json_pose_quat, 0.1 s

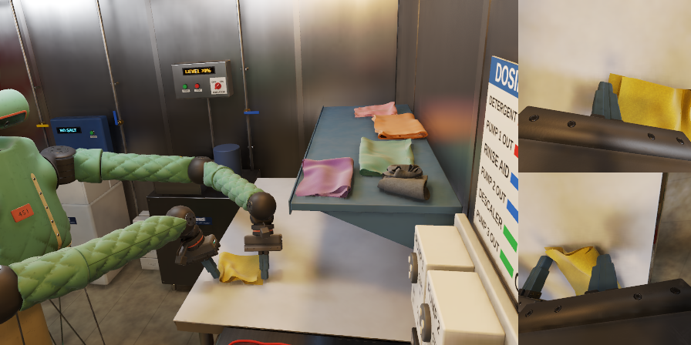R 796 -2 925, 35 17 -92, -92 -11 -37, 0. L 944 27 917, 9 -40 -91, -99 -14 -3, 0. Base. Camera 1285 -1011 1646, -29 89 -34, 96 28 -8
{"right": {"position": [0.796, -0.002, 0.925], "rotation": [0.181, -0.741, 0.642, -0.076], "gripper": 0.000}, "left": {"position": [0.944, 0.027, 0.917], "rotation": [0.126, 0.738, -0.642, 0.168], "gripper": 0.000}, "base": [0.000, 0.000, 0.000]}

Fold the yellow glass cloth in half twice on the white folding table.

{"right": {"position": [0.787, -0.004, 0.926], "rotation": [0.168, -0.746, 0.640, -0.073]}, "left": {"position": [0.944, 0.027, 0.916], "rotation": [0.125, 0.738, -0.642, 0.168]}}
